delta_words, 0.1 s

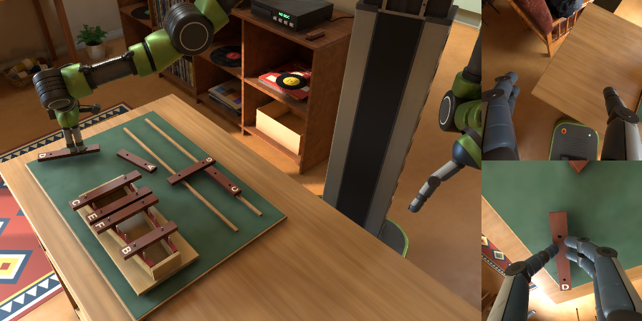R -457 703 896, -1 100 2, 29 2 -96, 9, tips 0 -13 145, 12 13 147, -12 13 146. L 372 516 459, -24 81 -54, -91 0 41, 126, tips 0 75 145, 12 -74 147, -12 -74 147. Base. Camera 752, 0 65 76, 100 0 0

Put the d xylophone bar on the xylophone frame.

R right 4 up 24 near 11 tipnear 1 tipleft 4 close 9t500518491i500485493m500485493 L right 0 tipaway 0 B500500500
